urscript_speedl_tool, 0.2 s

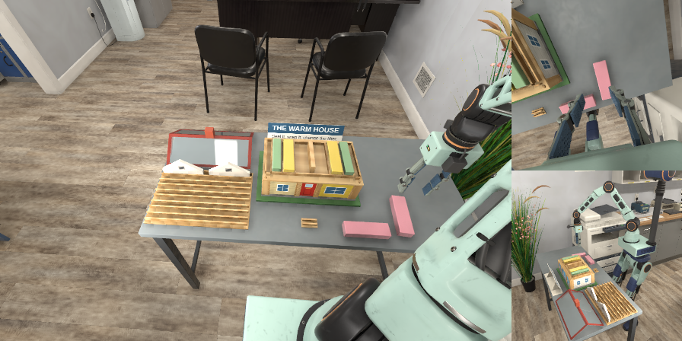R 457 571 400, 0 100 0, 99 0 -14, 57. Base. Camera 729, 0 78 63, 100 0 0

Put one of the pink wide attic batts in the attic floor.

speedl(in_tool([-0.028, 0.088, 0.177, 0.00, -0.02, 0.03]), a=5)
rq_move(149)
set_base([0.000, 0.000, 0.00])
